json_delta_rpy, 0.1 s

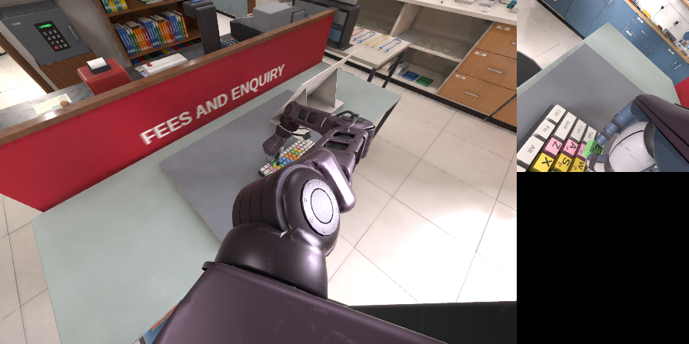R 158 -542 87, -2 1 -100, 59 81 0, 4, tips 13 28 105, 13 52 106, 6 37 54, -8 35 49, -18 35 43. Base. Head -72 54. Camera 71 -73 676, 18 -55 -81, -95 -30 0

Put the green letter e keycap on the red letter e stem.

{"arm": {"position": {"x": -3.7, "y": -6.9, "z": -3.7}, "rotation": {"roll": -0.2, "pitch": -0.5, "yaw": 1.6}, "grip": 0.00}}
